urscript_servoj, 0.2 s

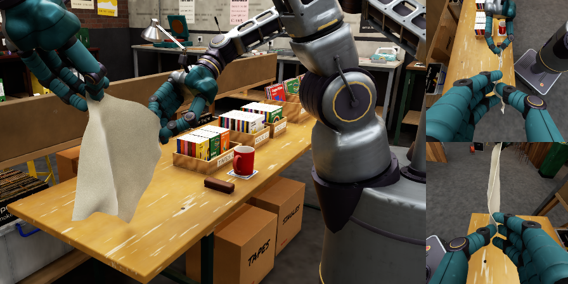R joints -24 65 34 88 13 41 -10, 341 553 268, -51 62 -59, 71 69 11, 0, tips 0 -15 232, 37 0 233, 0 10 236, -37 -1 232. L joints 87 4 -3 90 25 93 -50, 180 716 418, 42 -41 -81, -71 -70 -1, 0, tips 0 11 231, 37 2 232, 0 -16 237, -37 -3 232. Torso joints 42. Camera -665 612 580, 92 -19 -33, -20 -98 1
servoj([-0.4223, 1.1294, 0.5958, 1.5393, 0.2337, 0.7077, -0.1702]) # right
rq_move(255) # right
set_thumb([0.000, -0.015, 0.232]) # right
set_index([0.037, 0.000, 0.233]) # right
set_middle([0.000, 0.010, 0.236]) # right
set_ring([-0.037, -0.001, 0.232]) # right
servoj([1.5140, 0.0746, -0.0550, 1.5630, 0.4349, 1.6166, -0.8744]) # left
rq_move(255) # left
set_thumb([0.000, 0.011, 0.231]) # left
set_index([0.037, 0.002, 0.232]) # left
set_middle([0.000, -0.016, 0.237]) # left
set_ring([-0.037, -0.003, 0.232]) # left
set_torso([0.042])

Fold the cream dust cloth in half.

servoj([-0.5390, 1.0060, 0.5101, 1.5814, 0.1857, 0.6891, -0.0541]) # right
rq_move(254) # right
set_thumb([0.000, -0.001, 0.226]) # right
set_index([0.037, -0.002, 0.232]) # right
set_middle([0.000, -0.002, 0.231]) # right
set_ring([-0.037, -0.002, 0.231]) # right
servoj([1.5548, 0.1503, -0.0828, 1.5395, 0.4804, 1.6713, -0.9515]) # left
set_thumb([0.000, 0.001, 0.226]) # left
set_middle([0.000, -0.001, 0.232]) # left
